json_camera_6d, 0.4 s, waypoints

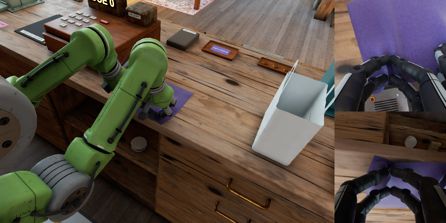R -25 -6 696, 6 41 91, -93 -30 19, 0, tips 18 -9 144, 18 7 144, -18 6 144, -18 -7 143. L -117 -46 723, 21 42 88, 74 52 -42, 0, tips 18 5 147, 18 -6 148, -18 -11 146, -18 5 147. Camera 1414, 7 -70 -71
{"right": {"position": [-0.025, -0.006, 0.696], "rotation": [-0.354, 0.863, -0.360, -0.933, -0.302, 0.195], "gripper": 0.000, "thumb": [0.018, -0.009, 0.144], "index": [0.018, 0.007, 0.144], "middle": [-0.018, 0.006, 0.144], "ring": [-0.018, -0.007, 0.143]}, "left": {"position": [-0.117, -0.046, 0.723], "rotation": [0.634, -0.747, 0.202, 0.744, 0.517, -0.423], "gripper": 0.000, "thumb": [0.018, 0.005, 0.147], "index": [0.018, -0.006, 0.148], "middle": [-0.018, -0.011, 0.146], "ring": [-0.018, 0.005, 0.147]}}

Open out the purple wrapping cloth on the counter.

{"right": {"position": [-0.025, -0.009, 0.694], "rotation": [-0.356, 0.862, -0.361, -0.933, -0.304, 0.193], "gripper": 0.000, "thumb": [0.019, -0.004, 0.143], "index": [0.018, -0.001, 0.141], "middle": [-0.018, 0.000, 0.141], "ring": [-0.018, 0.000, 0.141]}, "left": {"position": [-0.117, -0.049, 0.721], "rotation": [0.635, -0.745, 0.203, 0.743, 0.519, -0.422], "gripper": 0.000, "thumb": [0.018, -0.006, 0.142], "index": [0.018, 0.011, 0.140], "middle": [-0.018, 0.003, 0.141], "ring": [-0.018, -0.010, 0.140]}}
